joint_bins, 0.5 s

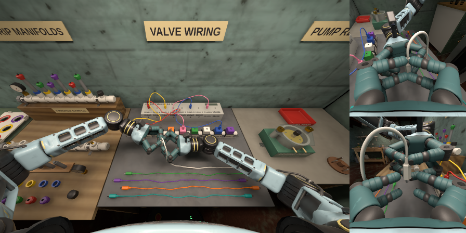R joints 24 36 -58 101 138 -41 -10, 368 67 124, -5 100 3, 100 5 -1, 25, tips 19 -19 109, 19 23 110, -19 19 109, -19 -19 109. L joints 51 57 -71 107 136 -59 3, 366 48 145, -29 -89 -36, -95 31 0, 0, tips 18 9 107, 19 -8 107, -19 -4 109, -19 5 109. Torso joints 692. Base. Head 0 49. Camera 131 0 590, 66 0 -75, 0 -100 0

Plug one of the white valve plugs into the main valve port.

128 127 128 127 128 128 128 50 128 128 128 128 126 128 128 128 128 128 128 128 128 128 128 128 128 128 128 0 128 126 124 128 131 122 128 131 122 128 125 121 128 128 128 128 128 128
